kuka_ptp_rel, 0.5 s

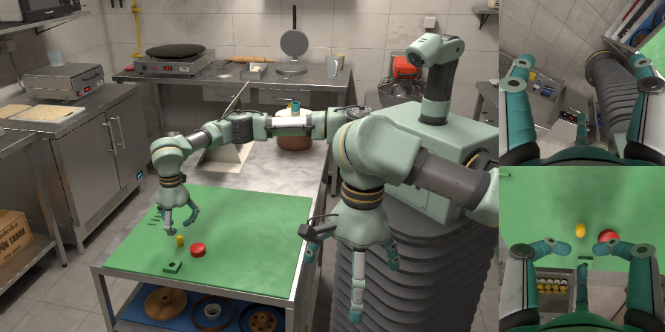R joints 87 42 -83 67 -132 114 57, 601 -355 85, 0 0 -100, -34 94 0, 36, tips 0 -26 133, 22 13 133, -22 13 133. L joints 116 40 -90 91 -119 134 -65, 492 229 304, 0 0 -100, 35 -94 0, 142, tips 0 82 146, 71 -41 147, -71 -41 147. Torso joints 378. Base. Camera 883 589 779, -43 -77 -46, -86 50 -3

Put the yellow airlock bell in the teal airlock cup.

R: PTP_REL {A1 -3.46, A2 1.81, A3 0.96, A4 1.32, A5 0.11, A6 -3.22, A7 1.06}
R: GRIP(36.6)
